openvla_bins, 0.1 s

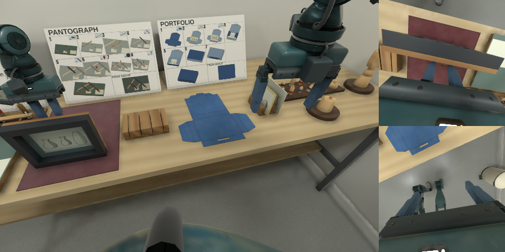R 196 -46 380, 0 71 70, 99 -7 7, 110. L -385 -17 514, 5 80 59, -97 17 -15, 28. Base. Camera 489, 0 -71 -70

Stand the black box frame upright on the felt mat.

128 128 128 128 128 128 255 127 125 127 130 127 129 65 128 128 128
